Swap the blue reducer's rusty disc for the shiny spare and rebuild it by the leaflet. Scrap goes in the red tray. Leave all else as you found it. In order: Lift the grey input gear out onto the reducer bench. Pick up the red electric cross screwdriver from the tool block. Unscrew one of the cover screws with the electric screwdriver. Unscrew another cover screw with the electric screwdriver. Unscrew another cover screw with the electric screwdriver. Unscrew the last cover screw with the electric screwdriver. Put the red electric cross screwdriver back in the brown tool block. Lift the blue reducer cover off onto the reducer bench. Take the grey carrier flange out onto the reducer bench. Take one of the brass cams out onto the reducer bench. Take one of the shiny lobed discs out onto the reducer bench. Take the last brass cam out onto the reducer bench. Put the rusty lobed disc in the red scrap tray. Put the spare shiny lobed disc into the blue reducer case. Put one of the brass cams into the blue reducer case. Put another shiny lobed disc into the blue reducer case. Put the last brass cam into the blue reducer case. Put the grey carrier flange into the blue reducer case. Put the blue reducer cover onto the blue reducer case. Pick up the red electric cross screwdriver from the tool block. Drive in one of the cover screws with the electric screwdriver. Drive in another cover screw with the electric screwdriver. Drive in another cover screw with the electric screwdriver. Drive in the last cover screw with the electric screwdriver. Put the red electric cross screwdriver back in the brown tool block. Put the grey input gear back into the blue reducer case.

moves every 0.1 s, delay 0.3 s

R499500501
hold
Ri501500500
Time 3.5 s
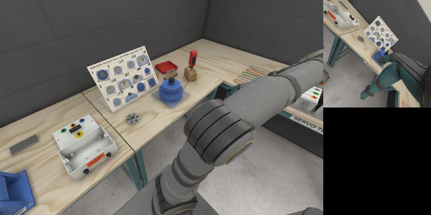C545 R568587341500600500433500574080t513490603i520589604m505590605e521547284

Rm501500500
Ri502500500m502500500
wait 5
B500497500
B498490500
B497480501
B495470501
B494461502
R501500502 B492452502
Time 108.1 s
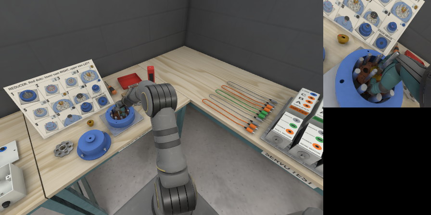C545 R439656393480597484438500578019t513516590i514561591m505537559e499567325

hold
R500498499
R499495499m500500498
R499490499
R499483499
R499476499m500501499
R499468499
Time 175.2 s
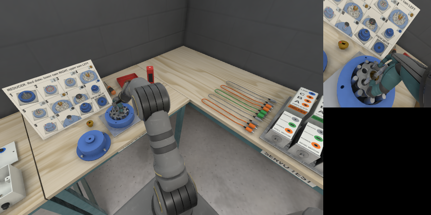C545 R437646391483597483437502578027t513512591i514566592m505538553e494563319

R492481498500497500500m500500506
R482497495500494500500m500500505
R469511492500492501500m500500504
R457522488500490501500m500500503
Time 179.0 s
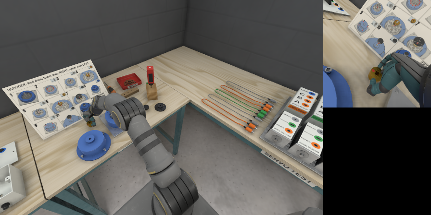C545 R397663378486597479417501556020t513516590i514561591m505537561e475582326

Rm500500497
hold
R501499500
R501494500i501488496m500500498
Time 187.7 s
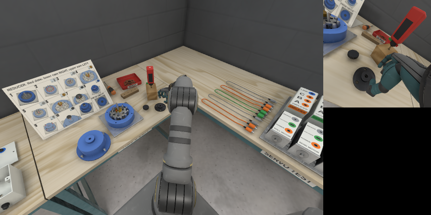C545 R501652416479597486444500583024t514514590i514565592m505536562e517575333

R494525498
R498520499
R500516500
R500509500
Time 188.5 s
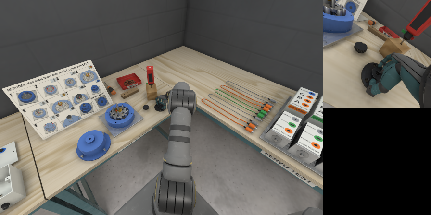C545 R497665415480597485441500581024t514514590i514565592m505536562e517580336

Ri500495500
Ri500495500
Ri501495500
R500500500i500500499
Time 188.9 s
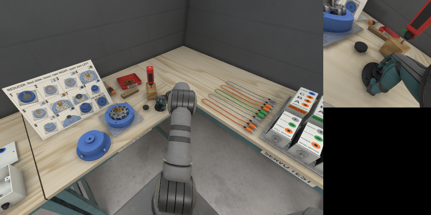C545 R497665415480597485441500581020t514517590i514562592m505536562e517580336

Ri500498499
Rt500504498i501494497m500500498
Rt501508497i502489496m500500497
Rt501509497i502489496
Rt501510497i502488496m500500497
Rm500500497
hold
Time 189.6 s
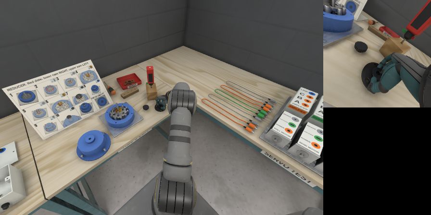C545 R497666415480597485441500581016t514519590i514559591m505536560e517580336

Rm500500497
hold
hold
R499494500m500500498
R498488500
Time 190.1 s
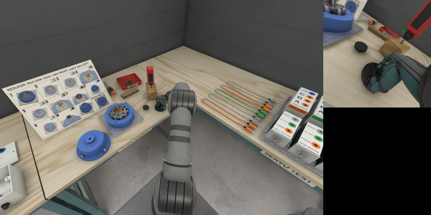C545 R497665415480597485441500581015t514519591i514558592m505536556e517580336

R493480498
R487474495t501511496m500501499
R476465491500499500500
R466459487
R457455484500499500500
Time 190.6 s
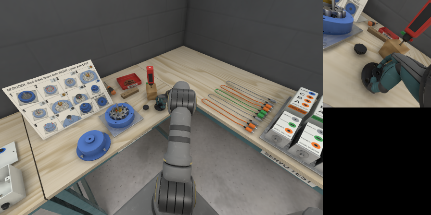C545 R497663415480597485441500581015t514519591i514558592m505536554e517579335

R453455482500499500500
R450457481500498500500
R449460480
R446464480500498500500
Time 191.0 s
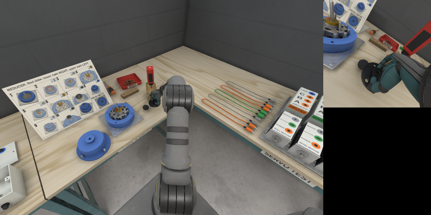C545 R486650411480597485440500580016t514519591i514558592m505537553e512570329

R444467479
R442473478499498500500
R441479478499498500500
R443489478500498500500
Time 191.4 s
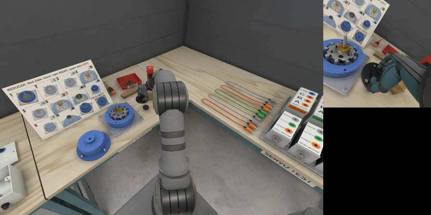C545 R469636404480597485439500579016t514519591i514558592m505537553e505562320

R447497480500498500500
R460503485
R473505490
R487504495
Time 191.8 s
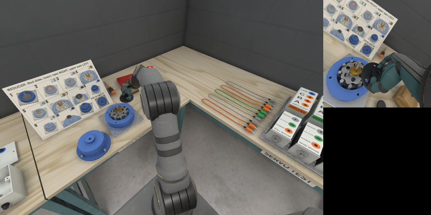C545 R449629397481597484437500578016t514519591i514558592m505537553e499559315

hold
hold
hold
hold
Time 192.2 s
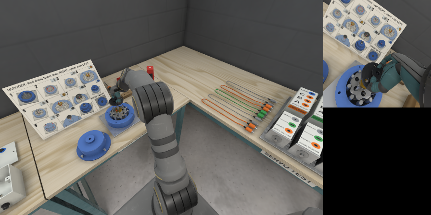C545 R438630392481597484436501577016t514519591i514558592m505537553e495559314

hold
hold
R501499500
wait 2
R501503500501500500500
R502508500
R501514500
R501518500
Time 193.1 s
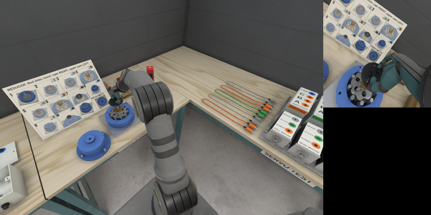C545 R438631392481597484436500577016t514519591i514558592m505537553e495559314

R501522500
R501523500
R501522500
R501518501
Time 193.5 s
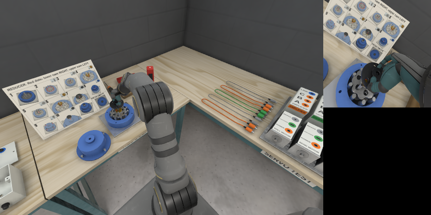C545 R438636392481597484436500577016t514519591i514558592m505537553e495560315

R501514500
R500511500
R501507500
hold
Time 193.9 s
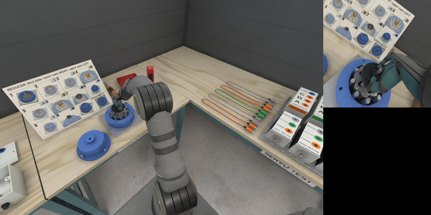C545 R438643392481597484436500577016t514519591i514558592m505537553e495562318

hold
hold
R501501501t500505498i501494498
Rt499500500i500499500
Rt500499500i500501500
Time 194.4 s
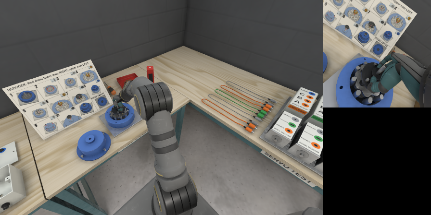C545 R438646392481597485436500577016t514519591i515558592m505537553e495563319

Rt500498500i500502500
R500500500t500497500i500503500
Rt499497500i499503500
Rt499494500i499507500m500499503
Rt499496500i498506499m500499506
Ri499505499m500499506
Ri499502499m500500505
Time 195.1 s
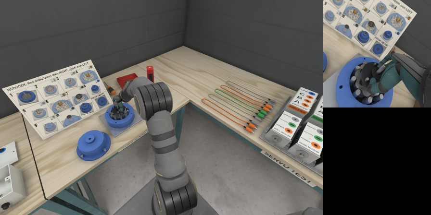C545 R438646392481597485436500577021t514516591i514562592m505537553e495563320

R500497500i500499500m500500504
R500491500i500498500
R500480500
R500467500t500501500
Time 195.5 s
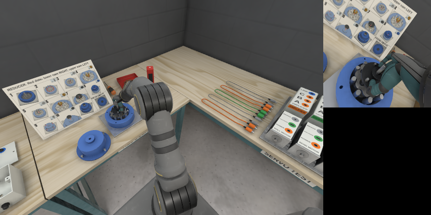C545 R438646392481597484436500577026t513513591i513567591m505536560e495563319

R500460500
R500460500
R498468496501501499500
R493480488502504497500
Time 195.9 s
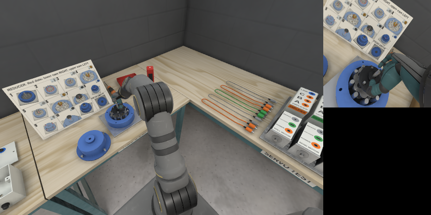C545 R438639392481597485436500577025t513513591i513566591m505536562e495561317

R486492474502507495500
R478501460503510494500
R472506449503511493500
R468509442504511493500
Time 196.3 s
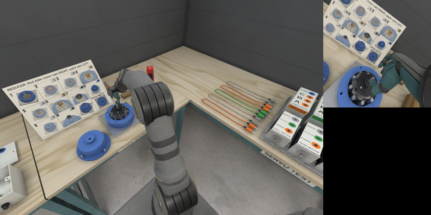C545 R437629390482597486438500579025t513513591i513566591m505536562e495557312

R467511439503511493500
R466512438504512493500
R467511440504512493500e478500461
R468511444504512493500
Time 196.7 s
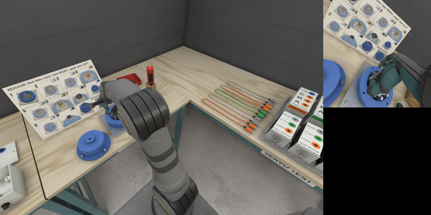C545 R428631372489599492449501586025t513513591i513566591m505536562e492553300

R473509454504510494500
R481506467503508495500
R489503481502506497500
hold
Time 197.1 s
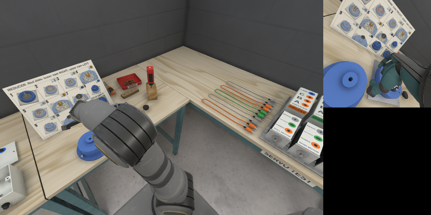C545 R417635353497600498461501592025t513513591i513566591m505536562e485552286

hold
hold
hold
Rt500500501i500500502m500500501
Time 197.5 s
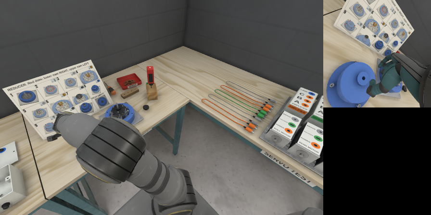C545 R413636346500600500468500595025t513513591i513566591m505536562e481554281

Rt501497506i501505508m499501510
Rt501489512i502515513m499512529
Rt502481511i504520510m499537539
Rt499480506i504514505m501549531
Rt500488502m501537514
Rt499495500i504503500m501521502
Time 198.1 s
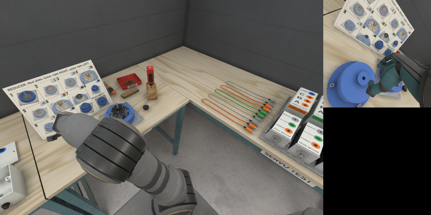C545 R413636346500600500467500595033t514509597i514573600m504537575e481554281

Rt499498500m501510500
hold
R500501501t499506501i500494501m500492500
R500504500t500512501i500489500m500489499
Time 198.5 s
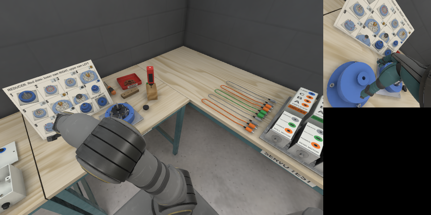C545 R413636346500600500467500595080t514490604i518588605m505584606e481554281

R500507500t500515501i500490500m500490500
R501509500t500510500i500494499
R501509501t500504500i500499499m500495500
R501510501i500501500m500499500
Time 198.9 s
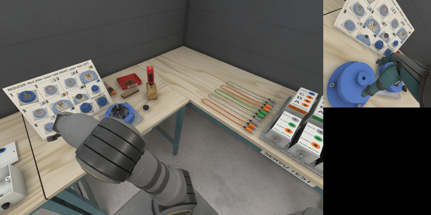C545 R413637346500600500467500595073t513496604i520581607m505581605e480554281

R500510501t500506500i500498500m500498500
R500511500t500501500i500498500m500498500
R500512500t500503500
R500516500t500510499i500495500m500493499
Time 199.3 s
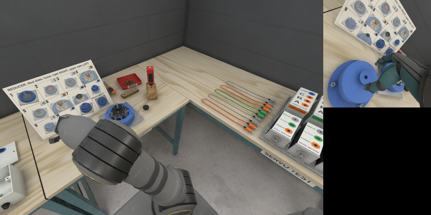C545 R413640346500600500467500595058t513505605i520576605m505575605e479555280

R501519501t500498500i500499500m500499500
R500519501
R501515501
hold
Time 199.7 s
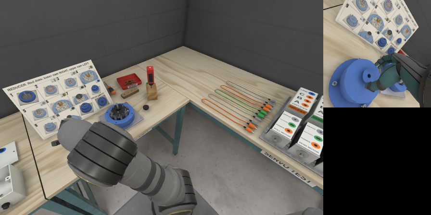C545 R413644345500600500468500595050t513510605i520573605m505572605e476556280

hold
hold
R500500501500499500500t500504500i500495500m500495500
hold
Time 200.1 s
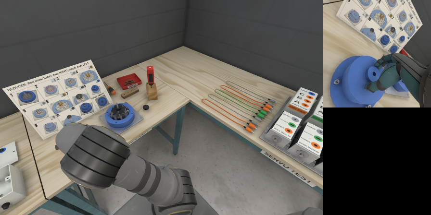C545 R413650346500600500468500595054t513506605i520573605m505573605e473558280

Rt500504500m500495500
Rt500504500i500495500m500495500
R501499500t500504500i500495500m500495500
Rt500504500i500495500m500495500
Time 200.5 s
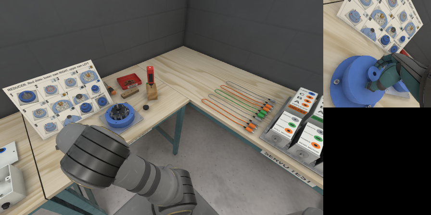C545 R413650346500600500467500594047t513509605i520569605m505569605e473558280

Rt500504500i500499500m500499500
Rt500504500
Rt499500500i500499500m500498500
Rt500506499i500495499m500494498
Rt501513498i499491499m500491498
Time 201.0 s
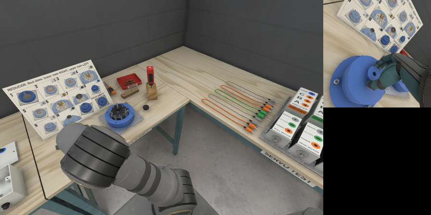C545 R413650345500600500467500594038t513514605i520565606m505565606e473558280

Rt501517496i499489498m500489497
hold
Rt501518496i499489498m499489497
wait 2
R500495500i499490498
R500490500
R500483501
R501476502
R503467504
R504462507500499500500
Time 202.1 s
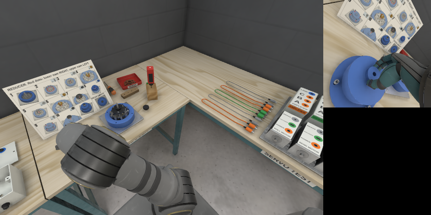C545 R413650345500600500467500594035t513515604i520563605m505563605e474558280

R507455512500498500500
R509451516500497500500
R512448520500496500500
R513449524500495500500
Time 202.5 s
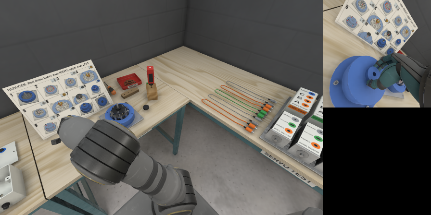C545 R412641344500600500466500594035t513515605i520563605m505563605e477555279

R516452529500493500500
R518455533500492500500
R521461537500490500500
R523468541500489500500
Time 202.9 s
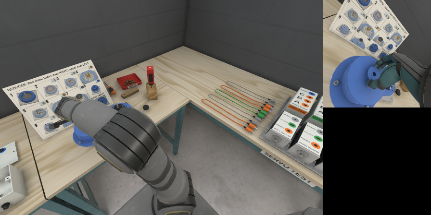C545 R417624352500600500462500593035t513515605i520563605m505563605e488551284

R525478546500488501500
R526487548500487501500
R527497550500487500500
R527503548500488500500
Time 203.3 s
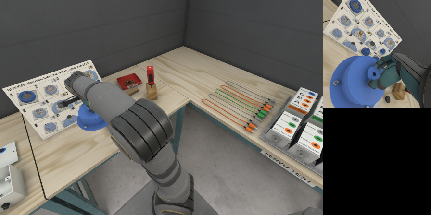C545 R424611364500600500452500588035t513515605i520563605m505563605e492550288

R524507543501490500500
R521507536501492500500
R515505526501494500500
R511503518500496500500
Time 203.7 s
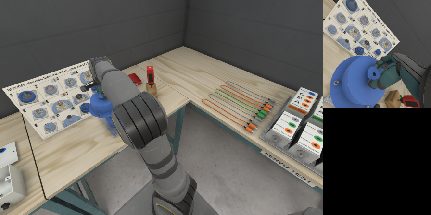C545 R432609381500600499440501580035t513515605i520563605m505563605e490552296

hold
R503499504
hold
hold
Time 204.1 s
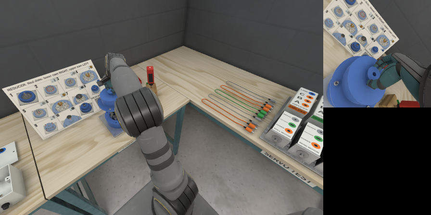C545 R438611391500600500433500575035t513515605i520563605m505563605e489555303

hold
R500499499501501500500
R500500498
R500504498501501500500
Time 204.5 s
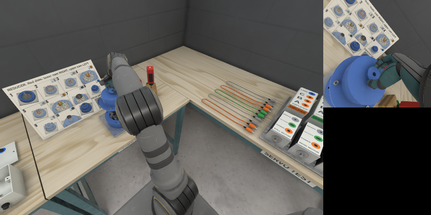C545 R439612393500600499433500574035t513515605i520563605m505563605e489556304

R500508499
R500517500
R500525500
R501533500
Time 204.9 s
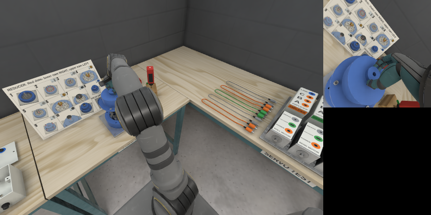C545 R439613392500600500434500575035t513515605i520563605m505563605e489555303

R500534500
R500531500
R500525500
R501520500
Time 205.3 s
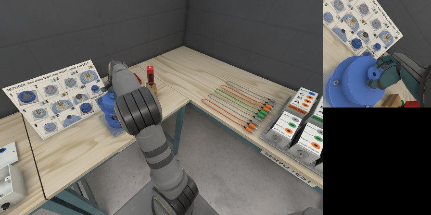C545 R438621392500600500434500575035t513515605i520563605m505563605e488556304

R501516500
R501514500
R501511500
R500508500
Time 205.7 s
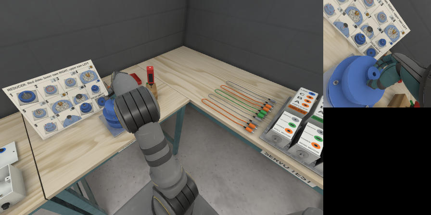C545 R438631392500600501434500575035t513515605i520563605m505563605e487558307

R500506500
hold
R501501500
hold
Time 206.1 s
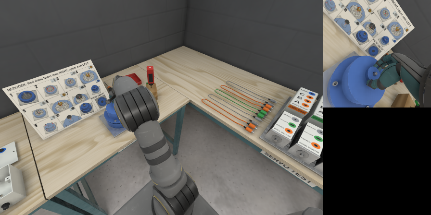C545 R438637392500600500434500575035t513515605i520563605m505563605e487559308

hold
R501501500t501514497i499493499m500493498
Rt500505500i500497500m500497500
Rt500499500i500501500m500501500
Rt500499500i500501500m500501500
Rt500498500i500502500m500502500
R500500500t500498500i500502500m500502500
Rt500495500i500505500m500506500
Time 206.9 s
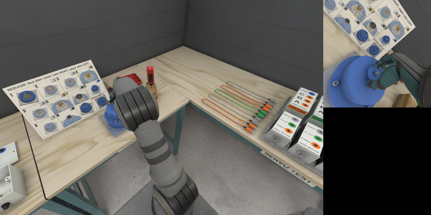C545 R438638392500600501434500575038t513513605i520564606m505565606e487559309

Rt500493500i500508500m500508500
Ri500506500
Rm500503500
R500499500
R500494500
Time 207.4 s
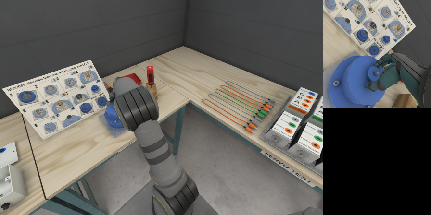C545 R438638392500600501434500575051t513508605i521571606m505572606e487559309

R500487500
R501476500
R501467500
R501462500
R503463501
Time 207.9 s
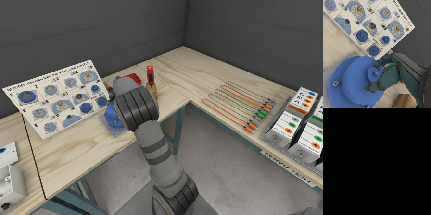C545 R438636392500600501434500575054t513506605i521573606m505573606e487559308

R510463501
R519462501
R529458501
R535455501
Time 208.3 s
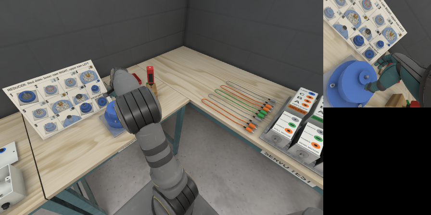C545 R439625392500600501434499575054t513506605i521573606m505573606e488556305

R537455502
R535459502
R527469501
R519479501
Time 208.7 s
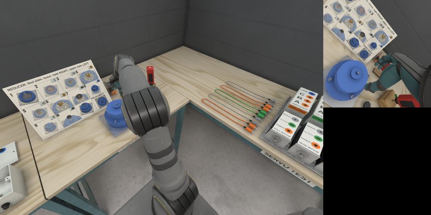C545 R447611392500600501434499575054t513506605i521573606m505573606e494553302

R510489501
hold
hold
hold
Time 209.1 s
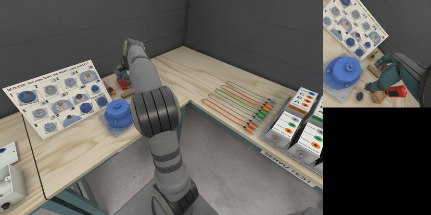C545 R457599393500600501434499575054t513506605i521573606m505573606e498551300

hold
hold
hold
R499500501
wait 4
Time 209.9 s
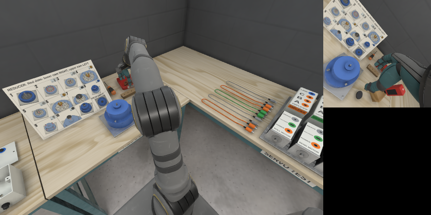C545 R458598393500600501434500575054t513506605i521573606m505573606e498551300

B501497500
B505489500
B511477500
B516465500
B521455500
